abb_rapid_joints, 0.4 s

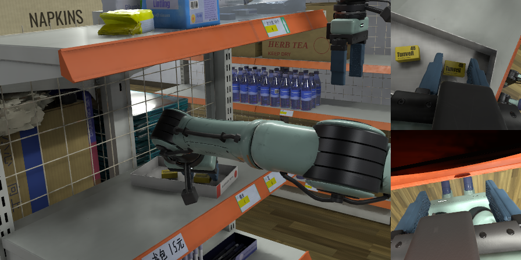R joints -46 11 -6 81 -20 94 38, 294 -42 199, 0 0 -100, 0 -100 0, 94. L joints 54 46 71 73 -17 61 -73, 492 236 24, 30 -71 -64, -92 -39 0, 42. Torso joints 280. Camera -71 955 395, 60 -75 -29, -79 -61 -5
T_ROB_R: MoveAbsJ [-46.0,11.4,-5.7,80.8,-19.7,94.1,38.5], vmax, fine, tool0;
T_ROB_R: g_MoveTo 94.0;
T_ROB_L: MoveAbsJ [54.5,46.3,70.8,72.7,-16.6,61.1,-72.5], vmax, fine, tool0;
T_ROB_L: g_MoveTo 42.4;
Set_torso [279.6];

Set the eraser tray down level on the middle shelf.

T_ROB_L: MoveAbsJ [54.5,45.8,72.2,72.1,-17.6,62.1,-71.1], vmax, fine, tool0;
T_ROB_L: g_MoveTo 50.7;
